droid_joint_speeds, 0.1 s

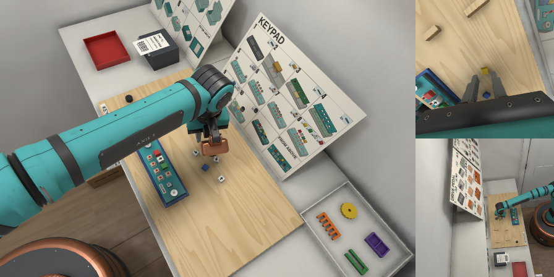R joints -10 13 89 0 78 121, 778 120 66, 0 0 -100, 93 -36 0, 28. Camera 549 -165 721, 31 37 -87, 84 -54 7

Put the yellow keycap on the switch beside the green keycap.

[0.00, 0.03, 0.09, 0.00, -0.12, 0.00, 0.75]
